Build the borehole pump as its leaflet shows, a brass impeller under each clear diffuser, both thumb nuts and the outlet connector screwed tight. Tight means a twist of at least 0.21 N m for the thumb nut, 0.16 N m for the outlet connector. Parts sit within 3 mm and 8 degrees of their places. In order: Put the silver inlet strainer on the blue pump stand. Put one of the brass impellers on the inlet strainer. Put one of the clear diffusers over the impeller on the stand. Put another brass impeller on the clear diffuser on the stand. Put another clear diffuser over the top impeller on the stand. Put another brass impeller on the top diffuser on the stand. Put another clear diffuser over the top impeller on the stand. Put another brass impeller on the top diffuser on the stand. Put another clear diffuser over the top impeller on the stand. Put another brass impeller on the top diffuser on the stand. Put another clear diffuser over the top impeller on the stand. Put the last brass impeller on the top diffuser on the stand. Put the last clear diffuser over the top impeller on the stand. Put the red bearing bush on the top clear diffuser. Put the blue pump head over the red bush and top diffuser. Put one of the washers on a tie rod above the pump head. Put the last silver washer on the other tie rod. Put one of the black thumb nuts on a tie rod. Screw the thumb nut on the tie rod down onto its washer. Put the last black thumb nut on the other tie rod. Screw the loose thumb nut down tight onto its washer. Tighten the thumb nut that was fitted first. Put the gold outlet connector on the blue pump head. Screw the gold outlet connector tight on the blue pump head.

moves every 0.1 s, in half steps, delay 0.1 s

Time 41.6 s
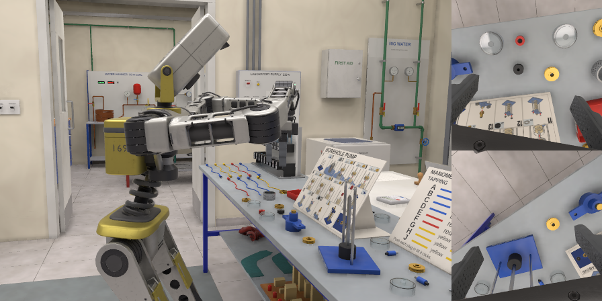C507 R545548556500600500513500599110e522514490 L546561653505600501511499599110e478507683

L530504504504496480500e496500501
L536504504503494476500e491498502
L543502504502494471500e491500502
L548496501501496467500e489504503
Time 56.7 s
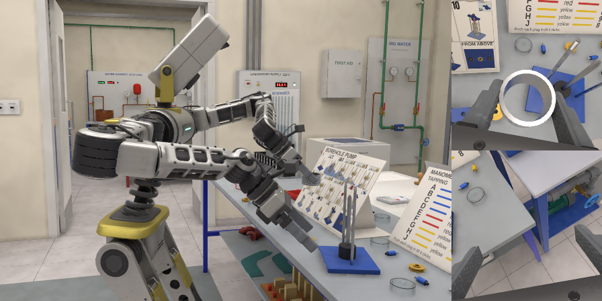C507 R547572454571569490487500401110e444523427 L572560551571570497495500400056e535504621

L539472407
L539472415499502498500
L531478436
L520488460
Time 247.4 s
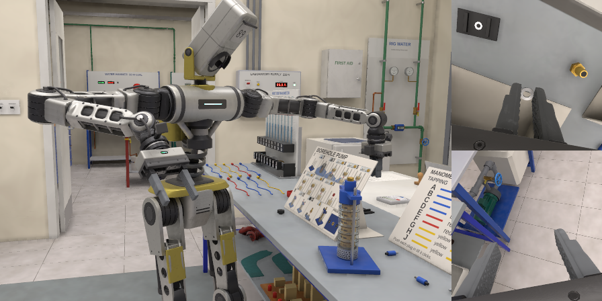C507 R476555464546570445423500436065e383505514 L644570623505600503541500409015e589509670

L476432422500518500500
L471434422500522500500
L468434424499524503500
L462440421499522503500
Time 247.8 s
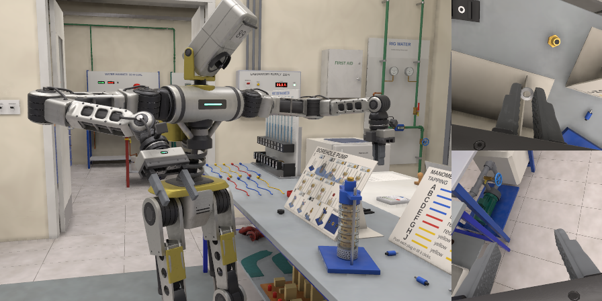C507 R476554464546569445423500436065e383505514 L639555605506600502527500404015e593509661

L458450418499520503500
L450462416501516502500
L443474415501510502500
L439486417499506503500
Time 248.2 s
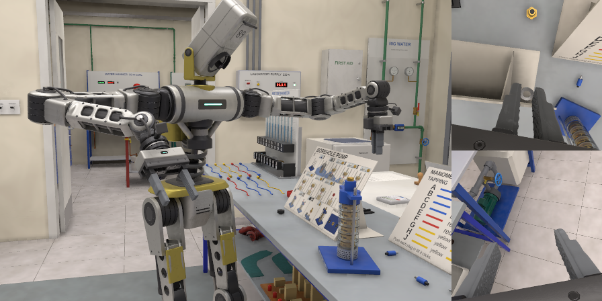C507 R476554464546569445423500436065e383505514 L628544587505600501514500401015e596509648

L436496418
L432508420499500503500e504502442
L430516421499496503500
L429524424499494503500
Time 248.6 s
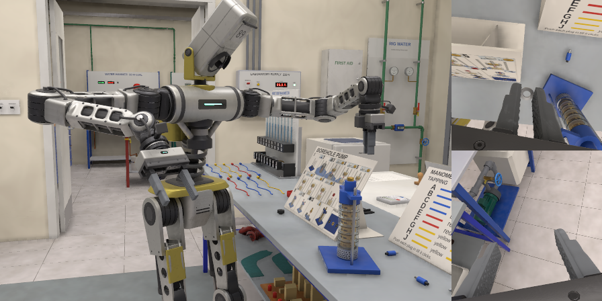C507 R476554464546569445423500436065e383504514 L614544570503600501513500401015e597510635

L429530426499492503500
L429530426499492503500
L429528426499492503500
L433528431499492503500
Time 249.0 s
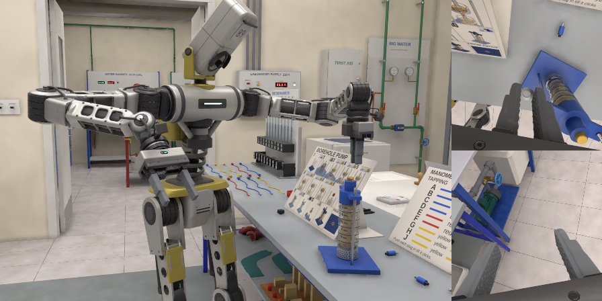C507 R476554464546569445423500436065e383504514 L598551553501600501519500402015e595515621

L442524440498492501500
L458518457498494501500
L473510473
L489506488
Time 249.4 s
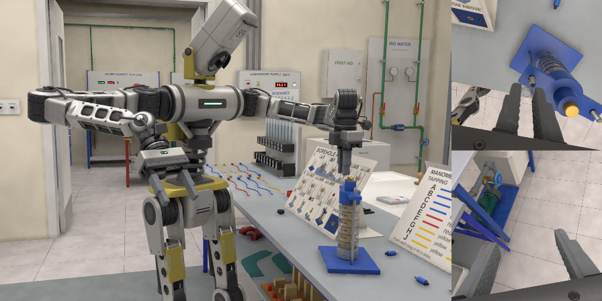C507 R476554464546569445423500436065e383504514 L587555542500600500524500403015e592517611

hold
hold
hold
L508502503
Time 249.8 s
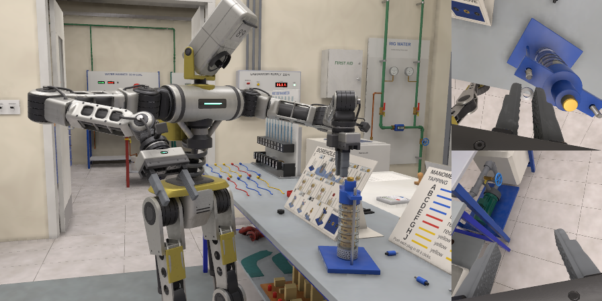C507 R476554464546569445423500436065e383504514 L586556541500600500524500403015e592517611

L515504503
L519504506
L516506505
L510510502
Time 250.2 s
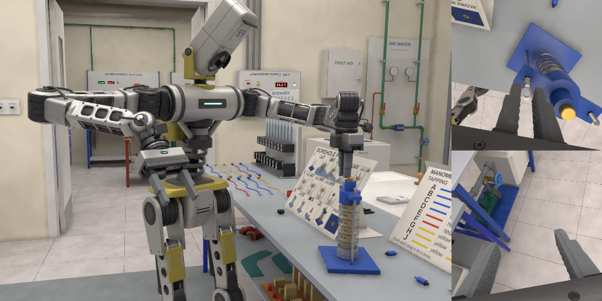C507 R476554464546569445423500436065e383504514 L590557542500600500524500403015e592517612

L503516501e502500504
L500524500
L500526500
L501522502
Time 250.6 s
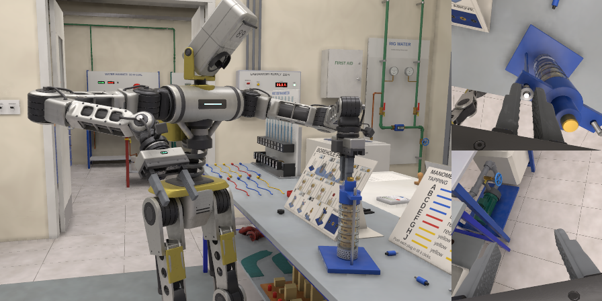C507 R476554464546569445423500436065e383505514 L590561542500600500524500403015e592519613

L500514500
L500508500
hold
hold
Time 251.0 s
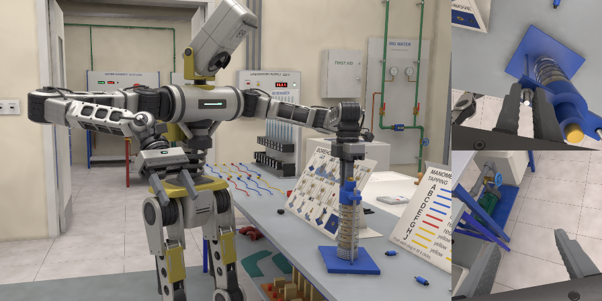C507 R476554464546569445423500436065e383505514 L590563542500600500524500403015e592520613

hold
Le503490501
Le506474504
Le508462503
Le507462505
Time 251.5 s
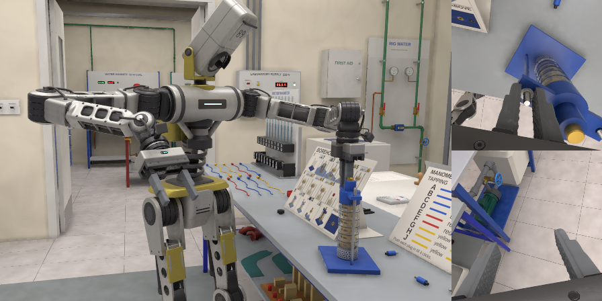C507 R476554464546569445423500436065e383505514 L590563542500600500524500403015e593515614

Le505460502
Le504460498
Le503466501
hold
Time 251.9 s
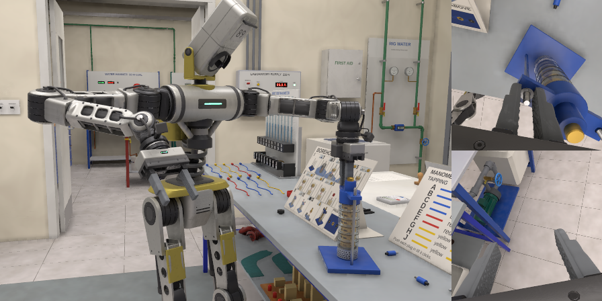C507 R476554464546569445423500436065e383505514 L590563542500600500524500403015e594507614

hold
hold
hold
L500500500500500500514
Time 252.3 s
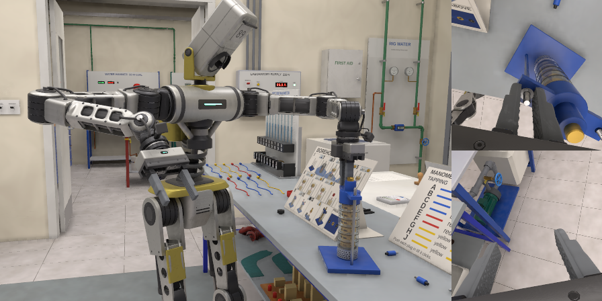C507 R476554464546569445423500436065e383505514 L590563542500600500524500403015e594506614

L500500500500500500508
hold
hold
L500496500
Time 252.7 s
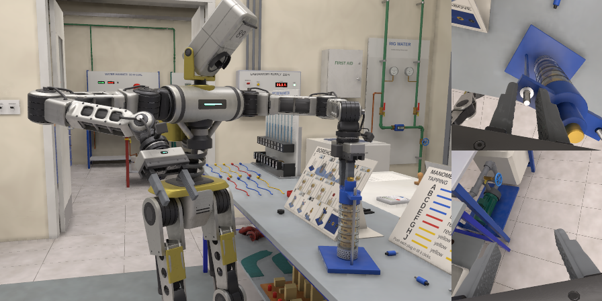C507 R476554464546569445423500436065e383505514 L590563542500600500524500403023e594506614

L500482500
L504466503500498500507
L509454513499494503500
L520452530497490508500
